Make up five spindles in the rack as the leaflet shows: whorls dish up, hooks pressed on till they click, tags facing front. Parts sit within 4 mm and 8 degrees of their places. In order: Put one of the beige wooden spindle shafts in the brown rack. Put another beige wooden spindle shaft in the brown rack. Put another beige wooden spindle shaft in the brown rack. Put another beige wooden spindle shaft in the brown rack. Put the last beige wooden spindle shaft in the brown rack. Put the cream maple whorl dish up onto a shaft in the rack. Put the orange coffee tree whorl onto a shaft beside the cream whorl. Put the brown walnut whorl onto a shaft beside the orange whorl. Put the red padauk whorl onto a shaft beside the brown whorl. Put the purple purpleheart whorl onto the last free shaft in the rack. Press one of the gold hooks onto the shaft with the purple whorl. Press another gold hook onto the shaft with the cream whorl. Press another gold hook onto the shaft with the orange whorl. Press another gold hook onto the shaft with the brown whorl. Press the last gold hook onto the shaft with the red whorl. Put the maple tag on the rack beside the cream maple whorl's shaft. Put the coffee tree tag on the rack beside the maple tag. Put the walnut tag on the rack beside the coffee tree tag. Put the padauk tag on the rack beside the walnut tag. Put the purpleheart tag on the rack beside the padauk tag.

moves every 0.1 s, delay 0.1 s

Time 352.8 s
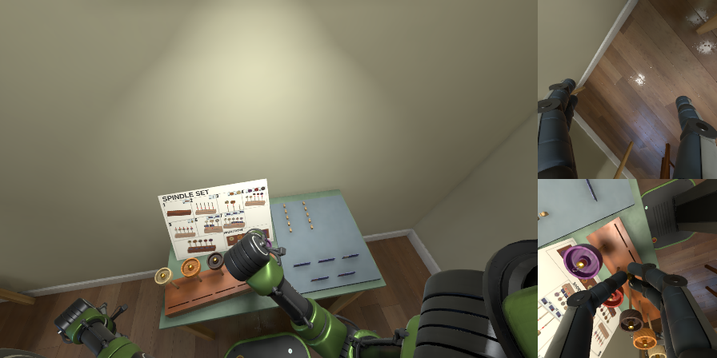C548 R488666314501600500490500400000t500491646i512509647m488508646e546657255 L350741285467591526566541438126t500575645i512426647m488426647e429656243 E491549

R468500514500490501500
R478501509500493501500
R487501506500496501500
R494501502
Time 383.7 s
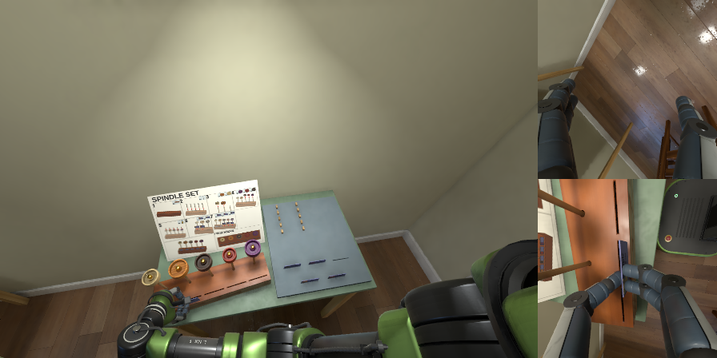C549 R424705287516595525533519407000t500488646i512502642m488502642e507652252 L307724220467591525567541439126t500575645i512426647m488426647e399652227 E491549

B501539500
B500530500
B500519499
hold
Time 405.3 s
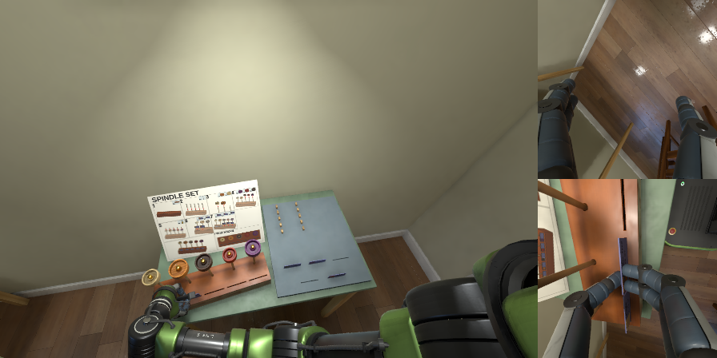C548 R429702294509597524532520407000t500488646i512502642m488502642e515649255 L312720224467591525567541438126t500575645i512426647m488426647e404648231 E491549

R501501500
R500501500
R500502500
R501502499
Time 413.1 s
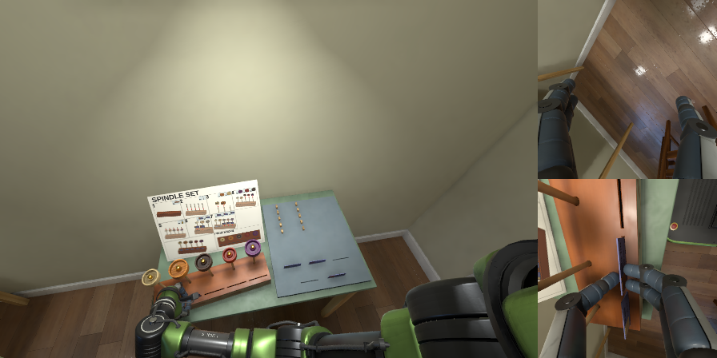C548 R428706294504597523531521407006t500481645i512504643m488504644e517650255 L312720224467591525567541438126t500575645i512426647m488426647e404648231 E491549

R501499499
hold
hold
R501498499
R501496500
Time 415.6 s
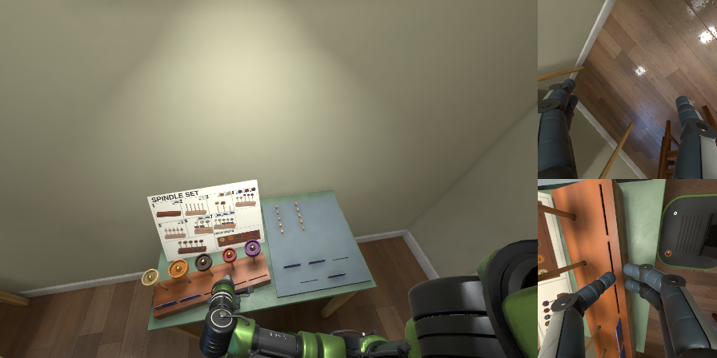C549 R470702296508596526528523407011t500476645i512504644m488504645e553661250 L309724220467591525567541439126t500575645i512426647m488426647e401652228 E491549

R563502519499504499500
R562503519
R560505522500503499500
R558508527500503499500
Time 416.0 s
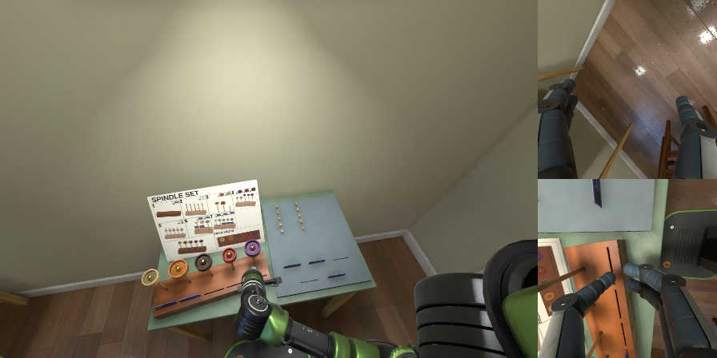C549 R491703303510597524525521405011t500476645i512504644m488504645e569659244 L309724220467591525567541439126t500575645i512426647m488426647e401652228 E491549

R553512532500503499500
R548515536500503499500
R541516537500503500500
R534516535
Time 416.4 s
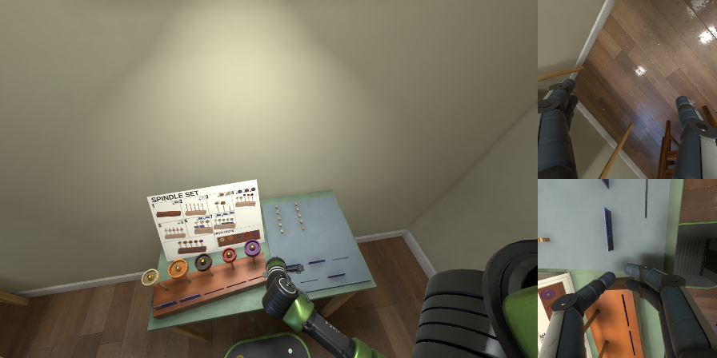C549 R509707314512597522522519404011t500476645i512504644m488504645e575656233 L309724220467591525567542439126t500575645i512426647m488426647e400652228 E491549

R526512527501502500500
R518508519
R510504510
hold
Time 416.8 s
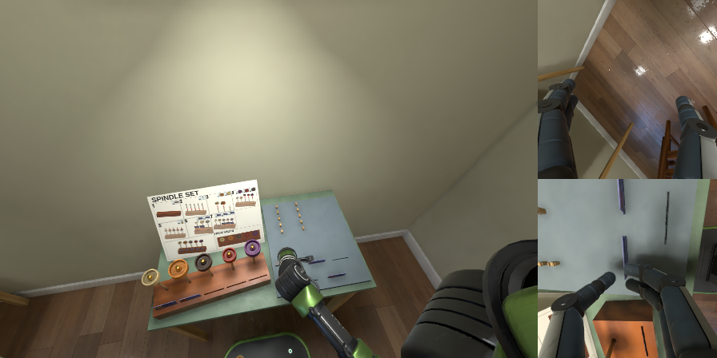C549 R517711323512597522520520404011t500476645i512504644m488504645e570656227 L309724220467591525567541439126t500575645i512426647m488426647e401652228 E491549

R502500501
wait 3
R500501499
R500502499
R500505499500501499500
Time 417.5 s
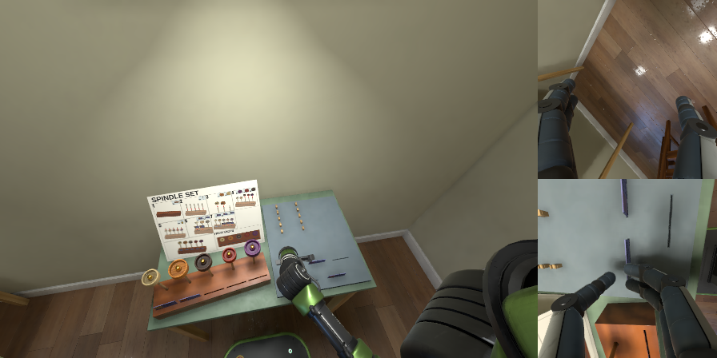C549 R518711323512597523520520404011t500476645i512504644m488504645e569656227 L309724220467591525567541439126t500575645i512426647m488426647e401652228 E491549

R500508499
R500511498
R501514498500500499500
R502514499
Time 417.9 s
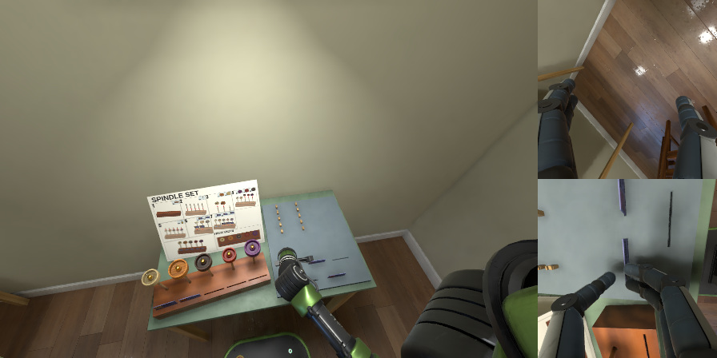C549 R517714323513597523519520404011t500476645i512504644m488504645e569657228 L309724220467591525567541439126t500575645i512426647m488426647e401652228 E491549

R502514500
R501512501
R500510501
R500507502
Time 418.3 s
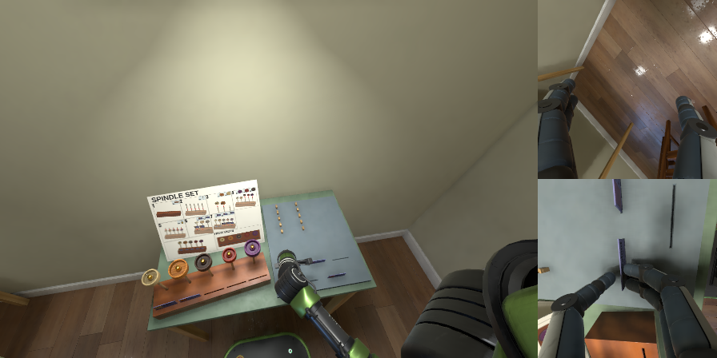C549 R518719323514596523519520404011t500476645i512504644m488504645e569657228 L309724220467591525567541439126t500575645i512426647m488426647e401652228 E491549

R500505502
hold
R501501501
hold
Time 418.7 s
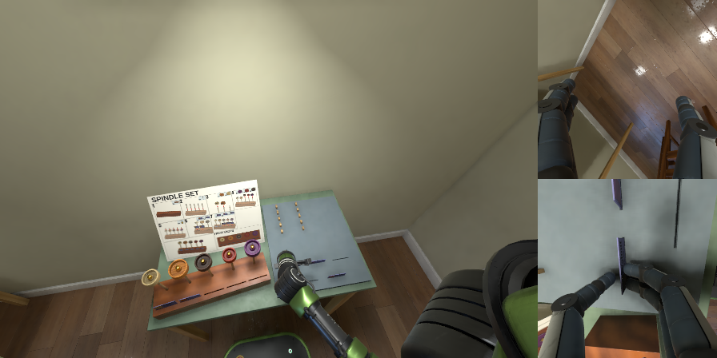C549 R517721324514596523519520404011t500476645i512504644m488504645e568657229 L309724220467591525567541439126t500575645i512426647m488426647e401652228 E491549

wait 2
Rt500503501i500497498m500498498
hold
Rt500503501
Rt500504501i500498499m500498499
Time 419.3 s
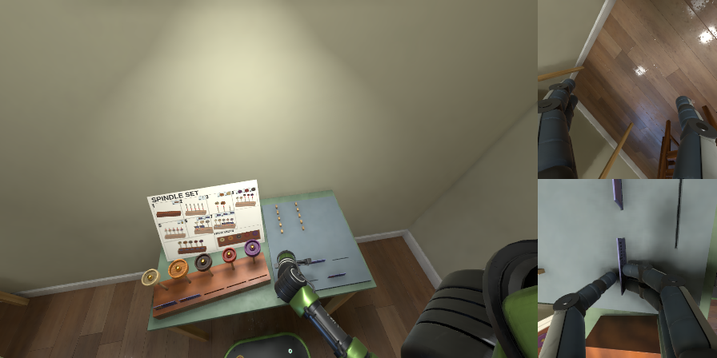C549 R517721324514596523519520404008t500478646i512502643m488503643e568657229 L309724220467591525567541439126t500575645i512426647m488426647e401652228 E491549

Rt500505500i500499499m500498499
Rt500506500
Rt500506499i500499498m500498498
Rt500506499i500498498
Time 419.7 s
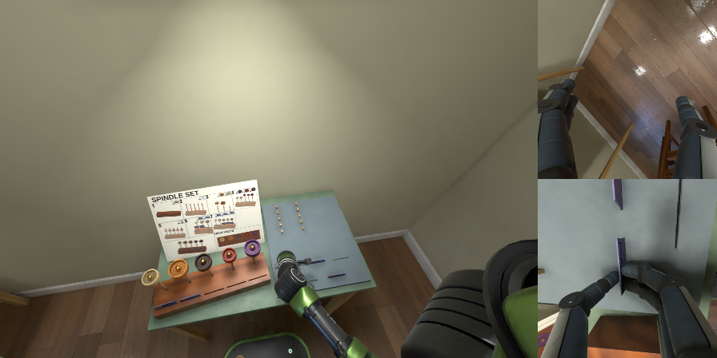C549 R517721324514596523519520404002t500483647i512502642m488502643e568657229 L309724220467591525567541439126t500575645i512426647m488426647e401652228 E491549

Rt500505499
Rt500507498i500498499
Rt500508498m500497499
Rt500508497i500497500m500497498
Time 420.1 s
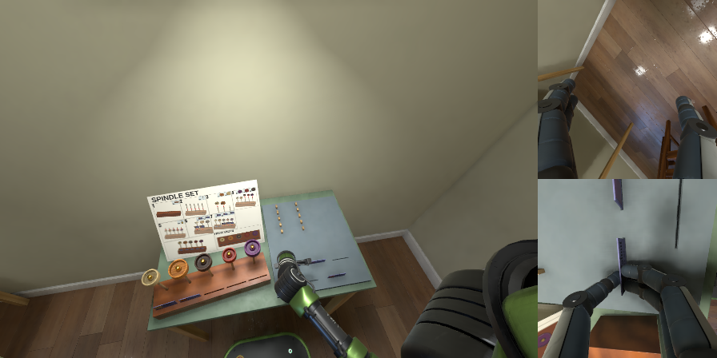C549 R517721324514596523519520404000t500487646i512501641m488502642e568657229 L309724220467591525567541439126t500575645i512426647m488426647e401652228 E491549

Rt500509496m500495498
Ri500497500
R501499500
R501498500
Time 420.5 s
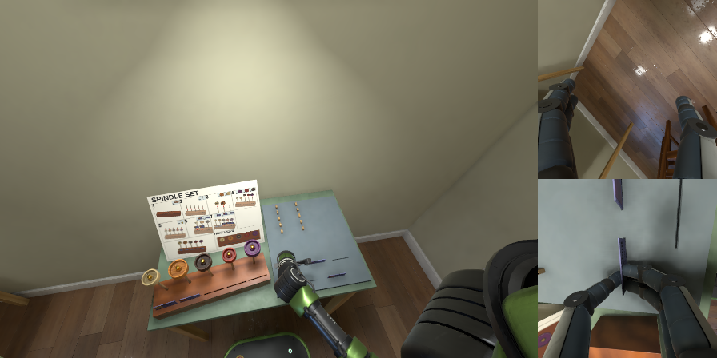C549 R517721324514596523519520404000t500488646i512502642m488502642e568657229 L309724220467591525567541439126t500575645i512426647m488426647e401652228 E491549

R501496500
R500495500
R500493499
R501491499
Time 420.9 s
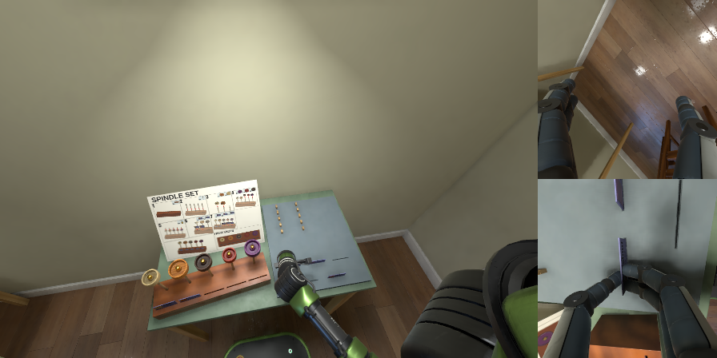C549 R517720324514596523519520404000t500488646i512502643m488502642e568657229 L309724220467591525567541439126t500575645i512426647m488426647e401652228 E491549

R501488499
R501486500
R501482499
R501478496
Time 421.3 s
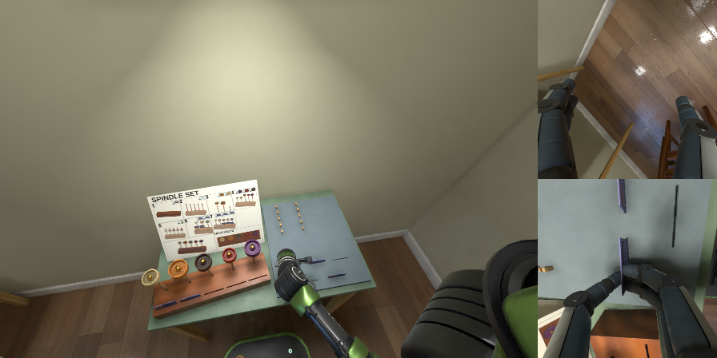C549 R517716324514596523519520404000t500488646i512502643m488502642e568657229 L309724220467591525567541439126t500575645i512426647m488426647e401652228 E491549

R496472486500499500500
R490470474501498500500
R477474467501496500500
R466483466501496501500
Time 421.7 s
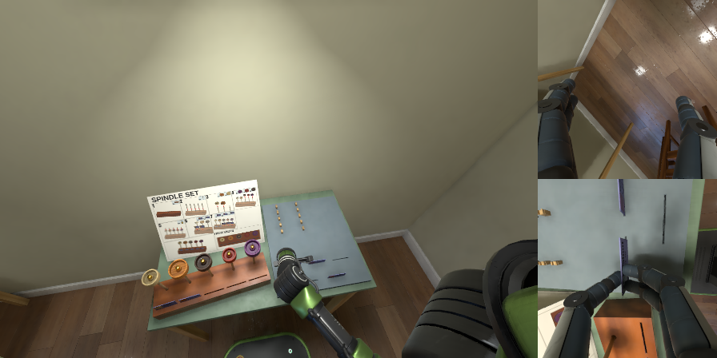C549 R516708320514596523520520404000t500488646i512502643m488502642e571656228 L309724220467591525567541439126t500575645i512426647m488426647e401652228 E491549

R456491469500495501500
R449496473499496501500
R445500478499496500500
R443502482499497500500
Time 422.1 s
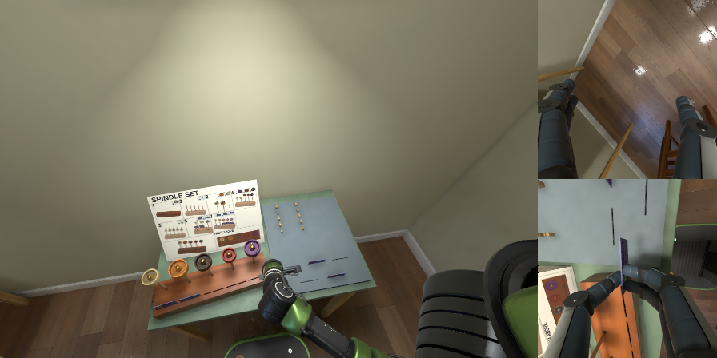C549 R502703309512596525525521406000t500488646i512502643m488502642e575657236 L309724220467591525567541439126t500575645i512426647m488426647e400652228 E491549

R443502484
R443502485499498500500
R443502486499498500500
R443502487500497500500
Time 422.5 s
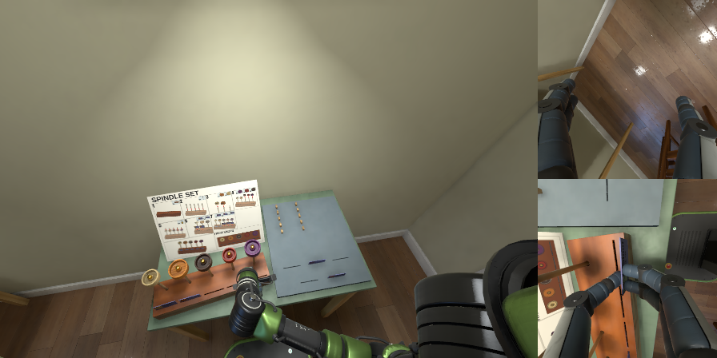C549 R483704303512596525528521406000t500488646i512502643m488502642e563660246 L309724220467591525567541439126t500575645i512426647m488426647e401652228 E491549

R442502488500497500500
R443502489
R453501491499498500500
R464500493
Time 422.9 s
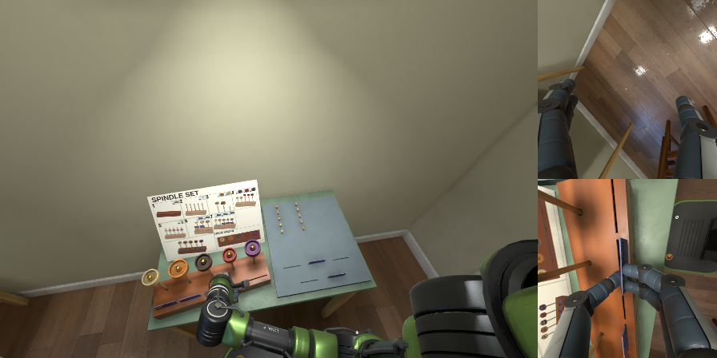C549 R463705299512596525531521407000t500488646i512502643m488502642e546661251 L309724220467591525567541439126t500575645i512426647m488426647e401652228 E491549

R471500496
R473501498
R476503500
R481503500
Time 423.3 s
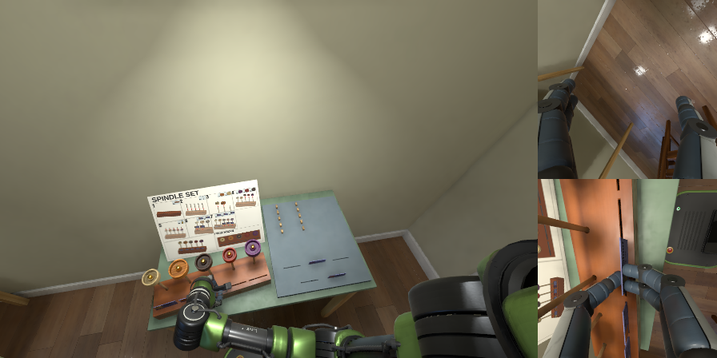C548 R454701300512596525531520407000t500488646i512502643m488502642e538656254 L312720224467591525567541438126t500575645i512426647m488426647e404648231 E491549

R487503500
R491502500
hold
hold
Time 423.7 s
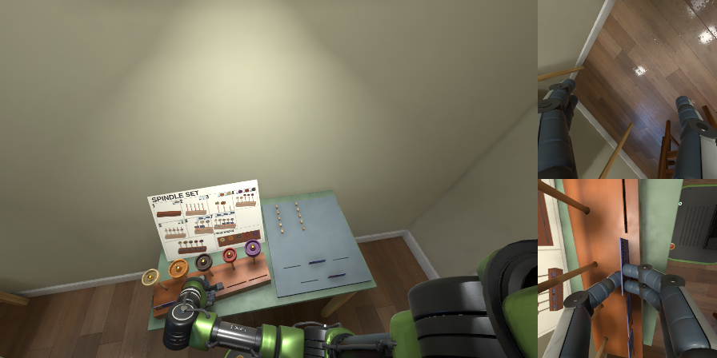C548 R448702300512596525531520407000t500488646i512502643m488502642e533655255 L312720224467591525567541438126t500575645i512426647m488426647e404648231 E491549

R501500500
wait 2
R501500499501500500500
R502500499501499499500
R502500499501499498500
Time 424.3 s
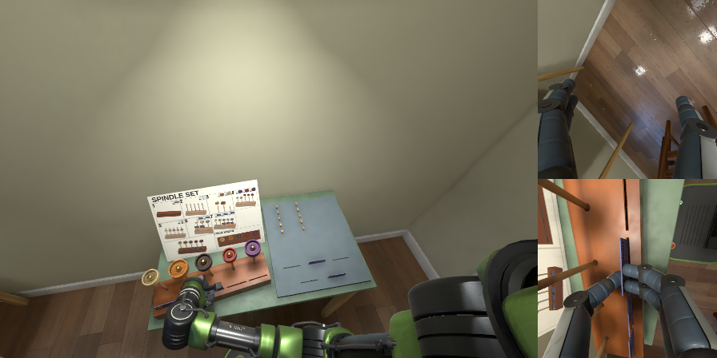C548 R448703301512596525531520407000t500488646i512502643m488502642e532654255 L312720224467591525567541438126t500575645i512426647m488426647e404648231 E491549

R502500499501499497500
R501500499501499497500
hold
hold
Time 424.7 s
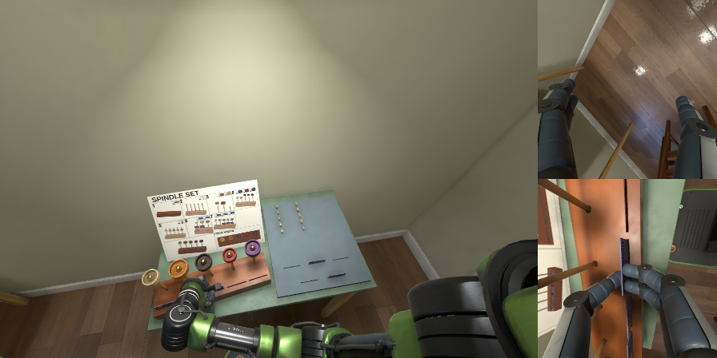C548 R448703300514595526533520408000t500488646i512502643m488502642e531654255 L312720224467591525567541438126t500575645i512426647m488426647e404648231 E491549

R501500499500500499500
hold
hold
R501499500
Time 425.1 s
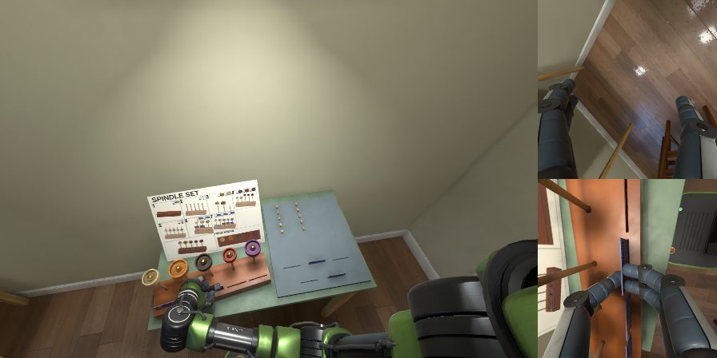C548 R448703300515595526534520408000t500488646i512502643m488502642e531654255 L312720224467591525567541438126t500575645i512426647m488426647e404648231 E491549

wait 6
R501500499
hold
hold
R501501499
hold
R501501500
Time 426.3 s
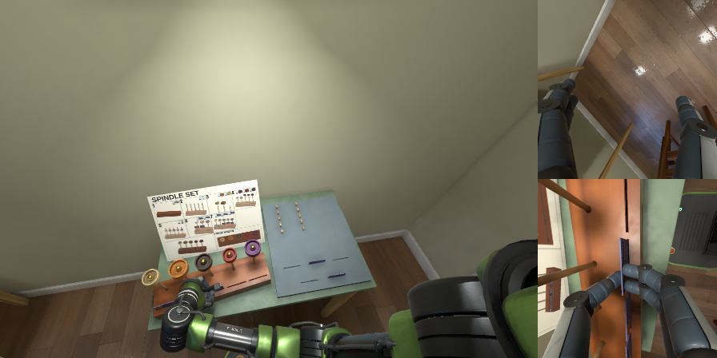C548 R448703300516595526534520408000t500488646i512502643m488502642e531654255 L312720224467591525567541438126t500575645i512426647m488426647e404648231 E491549

R501501500
R501502500
R501502499
R501503499
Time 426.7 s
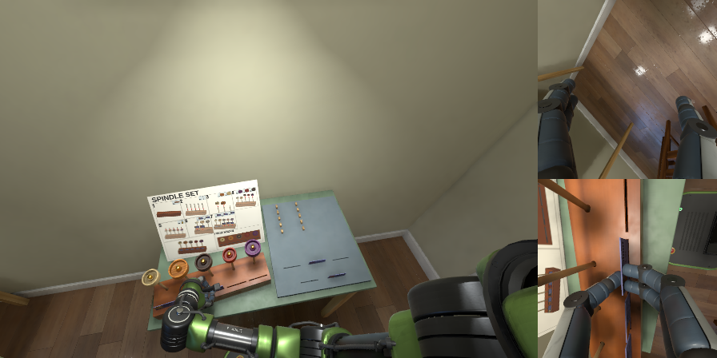C548 R448704300516595526534520408000t500488646i512502643m488502642e531654255 L312720224467591525567541438126t500575645i512426647m488426647e404648231 E491549

hold
R501502500
R501502500
R501502499
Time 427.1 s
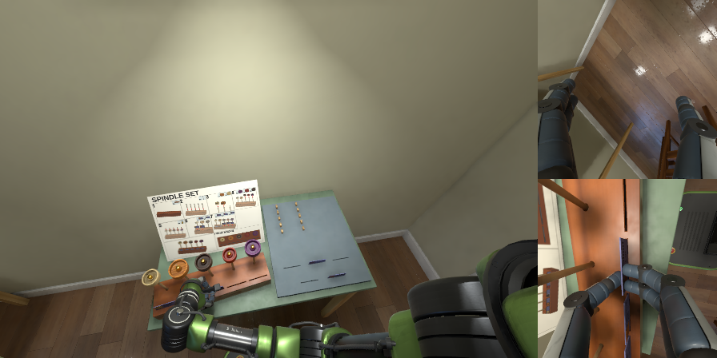C548 R448705300516595526534520408000t500488646i512502643m488502642e531654255 L312720224467591525567541438126t500575645i512426647m488426647e404648231 E491549

R501502499
R501502499
R501502499
R501503499
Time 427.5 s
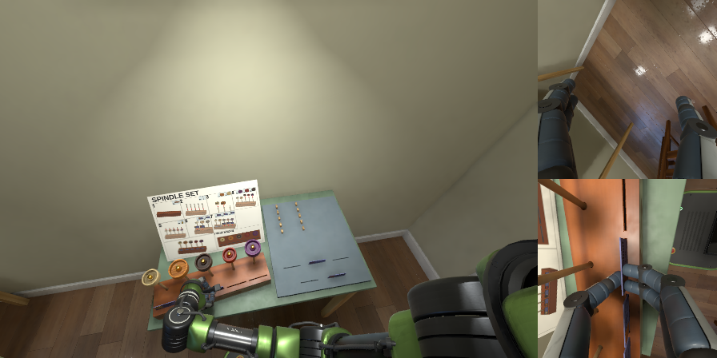C548 R448706300516595526534520408000t500488646i512502643m488502642e530654255 L312720224467591525567541438126t500575645i512426647m488426647e404648231 E491549

R501499500
R501499500
hold
hold
hold
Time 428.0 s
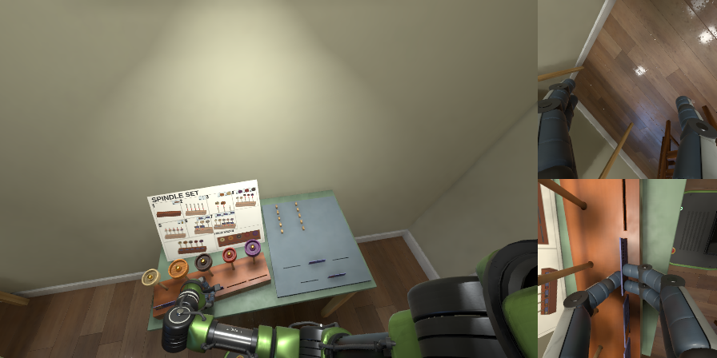C549 R444710298515595527534520408000t500488646i512502643m488502642e527658254 L309724220467591525567541439126t500575645i512426647m488426647e401652228 E491549

hold
Rt500497499i500503502m500503502
hold
Rt500497499i500504502m500504502
Rt500497499i500502501
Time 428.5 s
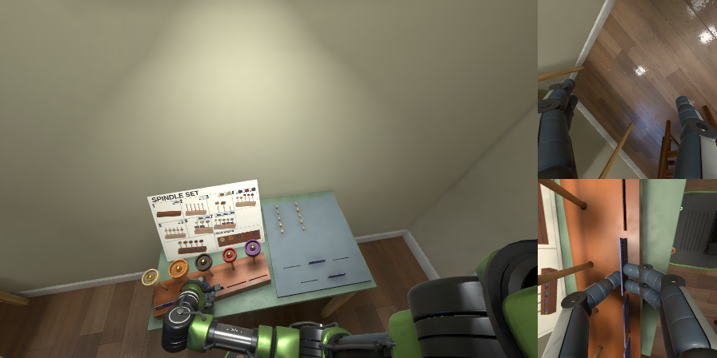C548 R448706300516595526534520408001t500486645i512504644m488503643e530654255 L312720224467591525567541438126t500575645i512426647m488426647e404648231 E491549

Rt500495500i500500499m500500501
Rt500494500i500499499m500499500
Rt500493501
hold
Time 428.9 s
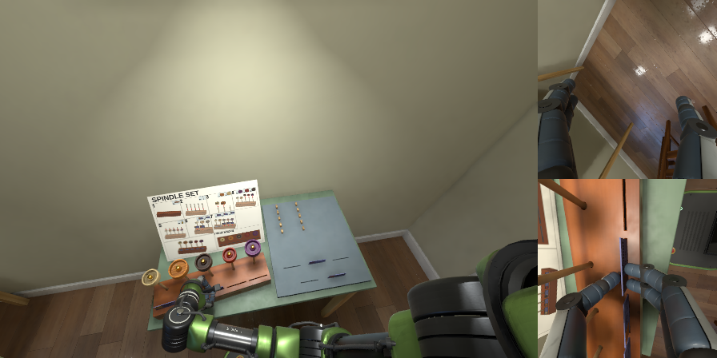C548 R448706300516595526534520408007t500481645i512505644m488505644e530654255 L312720224467591525567541438126t500575645i512426647m488426647e404648231 E491549

hold
hold
R501498499
R501496499
R501493499501500501500
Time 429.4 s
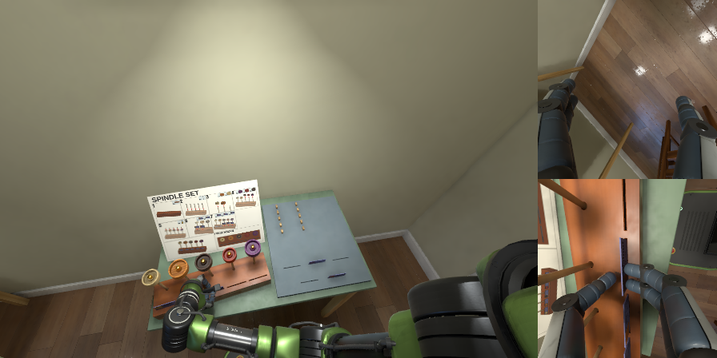C548 R448706300516595526534520408011t500476645i512505644m488504644e530654255 L312720224467591525567541438126t500575645i512426647m488426647e404648231 E491549

R502491499503500501500
R503490498504500501500
R503489497505500501500
R503488495504500501500
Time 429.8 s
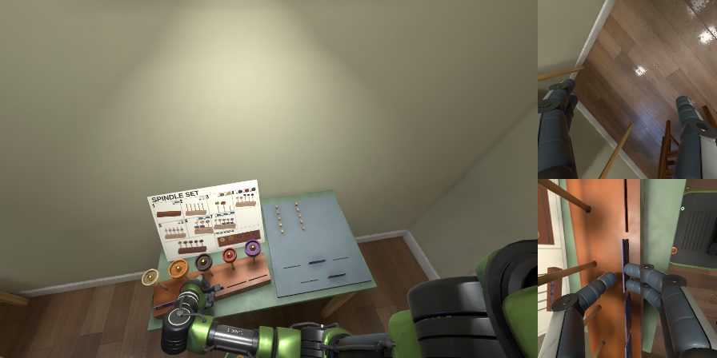C548 R448703300515595529533523408011t500476645i512505644m488504644e531654255 L312720224467591525567541438126t500575645i512426647m488426647e404648231 E491549

R504488494504500501500
R508490491
R512492490
R515495491
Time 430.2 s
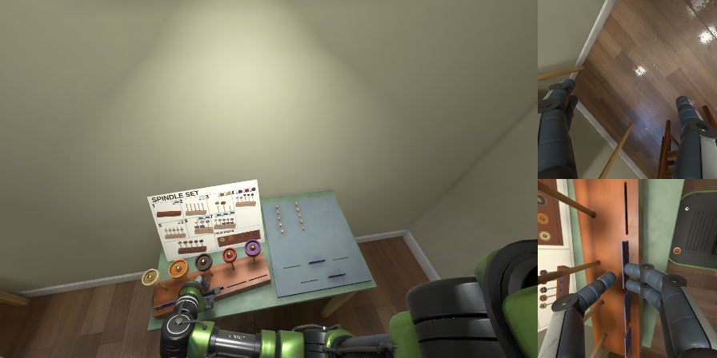C548 R449699298514593533533527410011t500476645i512505644m488504644e533655254 L312720224467591525567541438126t500575645i512426647m488426647e404648231 E491549

R518497495499500501500
R527498500
R537497503498501501500
R549498505497501501500
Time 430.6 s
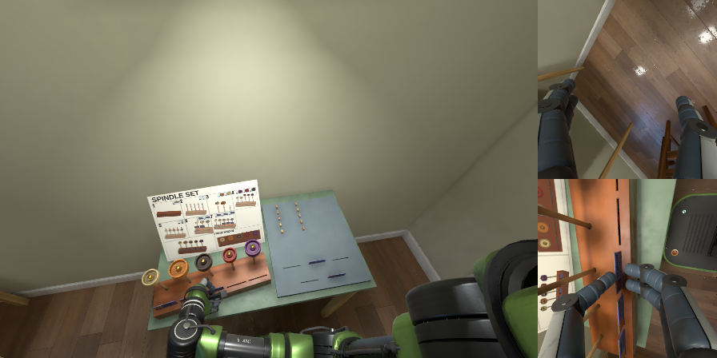C548 R455698296513594532533527409011t500476645i512505644m488504644e539656253 L312720224467591526567541438126t500575645i512426647m488426647e404648231 E491549

R556499506497502501500
R560501509498502500500
R560502511498503500500
R560503512499503499500
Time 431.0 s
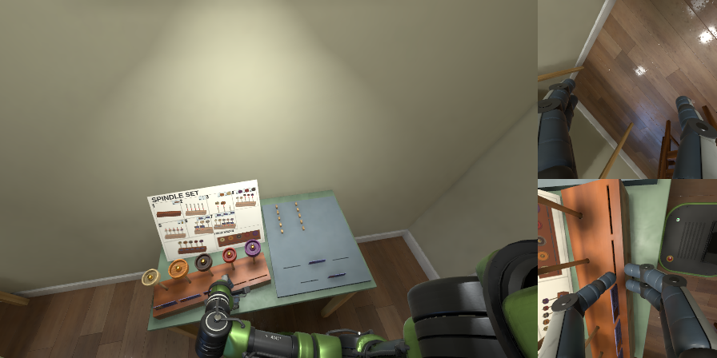C549 R469702296512595529532524408011t500476645i512505644m488504644e553661250 L310724220467591525567541439126t500575645i512426647m488426647e401652228 E491549

R560503513499504499500
R560503514499504499500
R560503514499504500500
R560503513499504500500
